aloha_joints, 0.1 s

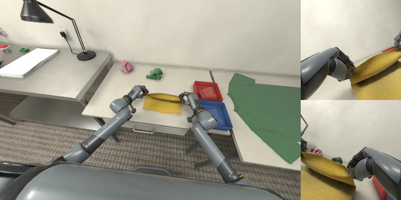R joints -8 29 -23 105 -10 -2 54, 573 -152 886, 59 50 -64, 73 1 68, 0, tips 19 48 120, 24 58 124, 6 51 121, -14 43 56. L joints 2 30 -31 104 14 -7 30, 594 88 885, 51 -54 -67, -71 17 -68, 0, tips 16 -47 120, 24 -56 125, 6 -57 124, -13 -51 121. Torso joints 668. Base. Head 6 52. Camera 125 8 1416, 61 6 -79, 10 -99 0
[0.032, 0.524, -0.535, 1.823, 0.249, -0.118, 0.517, 0.00, 0.016, -0.047, 0.120, 0.024, -0.056, 0.125, 0.006, -0.057, 0.124, -0.013, -0.051, 0.121, -0.140, 0.499, -0.405, 1.838, -0.178, -0.033, 0.949, 0.00, 0.019, 0.048, 0.120, 0.024, 0.058, 0.124, 0.006, 0.051, 0.121, -0.014, 0.043, 0.056, 0.668, 0.000, 0.000, 0.000, 0.104, 0.908]

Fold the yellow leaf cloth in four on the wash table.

[-0.007, 0.541, -0.553, 1.817, 0.250, -0.045, 0.499, 0.00, 0.021, -0.072, 0.106, 0.022, -0.036, 0.115, 0.006, -0.046, 0.120, -0.013, -0.051, 0.121, -0.199, 0.454, -0.393, 1.832, -0.207, 0.025, 0.907, 0.00, 0.022, 0.073, 0.106, 0.023, 0.040, 0.116, 0.006, 0.041, 0.115, -0.013, 0.043, 0.056, 0.668, 0.000, 0.000, 0.000, 0.102, 0.907]
